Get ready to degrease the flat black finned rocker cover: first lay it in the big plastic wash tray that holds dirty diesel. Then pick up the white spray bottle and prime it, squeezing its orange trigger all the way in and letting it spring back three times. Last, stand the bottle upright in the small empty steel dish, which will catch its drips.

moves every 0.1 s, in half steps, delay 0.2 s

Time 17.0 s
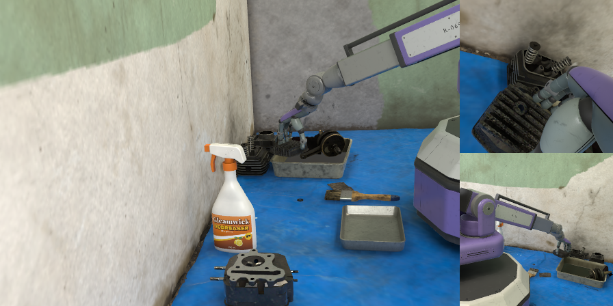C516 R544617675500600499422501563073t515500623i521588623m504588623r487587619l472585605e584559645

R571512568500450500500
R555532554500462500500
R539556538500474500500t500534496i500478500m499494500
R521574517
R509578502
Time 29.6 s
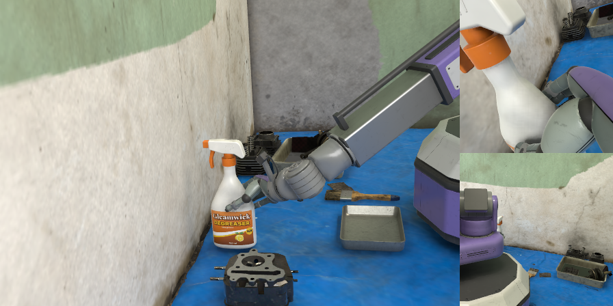C516 R492616547415553506507500600048t515515622i520577623m504579623r488579619l472575607e556582524

R501500504501458502500i500483498l502498500
R500500506500458500500
R500502506500458500500
R500502506500458500500
R499500504500458500500t503531490r500496499l500498500
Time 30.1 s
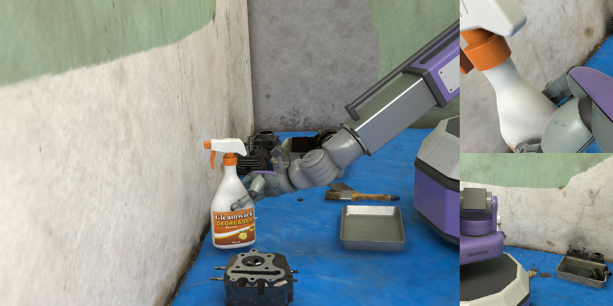C516 R492615547419552475470500596049t514515622i520577623m504579623r488579620l473576607e564581539

R499500504500460500500t503530491
R499502504500468500500
R500504506500476500500
R500502506498482501500
R499502504498482501500
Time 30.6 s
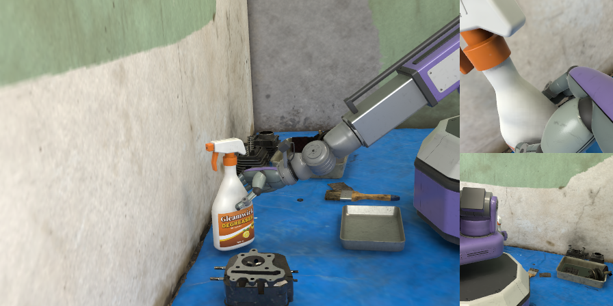C516 R492616546431553450441500580048t514515622i520577623m504579623r487579619l472576607e565581553

R499502504500482500500
R499502504500482500500
R497500503500482500500
R496500501500480500500
R498504501500480500500
